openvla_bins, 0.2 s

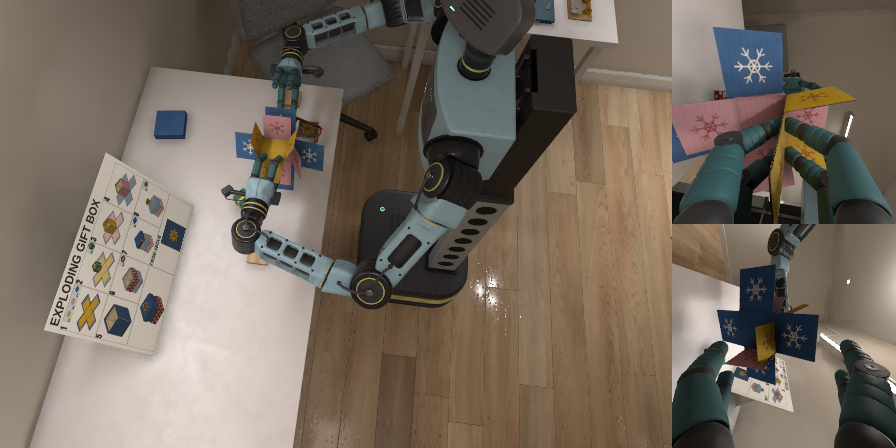R -136 -319 1316, -10 89 -45, 3 -45 -89, 112, tips 18 -66 131, 19 66 131, -19 66 131, -19 -66 131. L -160 -159 1248, 20 -84 50, 4 -50 -86, 0, tips 19 6 128, 19 -5 128, -19 -4 130, -19 6 129. Base. Camera 2118, 2 -37 -93

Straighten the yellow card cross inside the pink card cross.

128 128 128 128 128 128 255 128 128 128 128 128 128 128 128 128 128 128 128 128 128 128 128 128 128 0 128 128 128 128 128 128 128 128 128 128 128 128 128 128 128
